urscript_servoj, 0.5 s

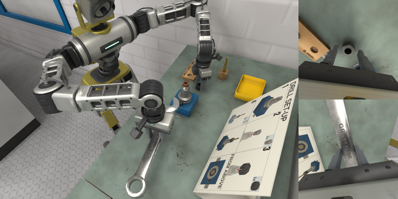R joints 105 24 -99 70 -76 93 -71, 537 -135 150, 0 -1 -100, -90 -45 0, 37. L joints 104 61 -112 110 93 -78 105, 413 276 33, 0 0 -100, 84 -54 0, 56. Torso joints 355. Base. Camera 807 -340 713, -55 39 -74, 66 74 -9
servoj([1.8406, 0.4208, -1.7196, 1.2288, -1.3338, 1.6212, -1.2369]) # right
rq_move(168) # right
servoj([1.8127, 1.0561, -1.9599, 1.9266, 1.6193, -1.3659, 1.8412]) # left
rq_move(126) # left
set_torso([0.355])
set_base([0.000, 0.000, 0.0000])

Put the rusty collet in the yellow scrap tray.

servoj([1.8424, 0.4219, -1.7178, 1.2299, -1.3323, 1.6230, -1.2363]) # right
rq_move(191) # right
servoj([1.9983, 1.0167, -1.8649, 1.9064, 1.8001, -1.5687, 1.8459]) # left
set_torso([0.356])
set_base([0.000, 0.000, -0.0002])
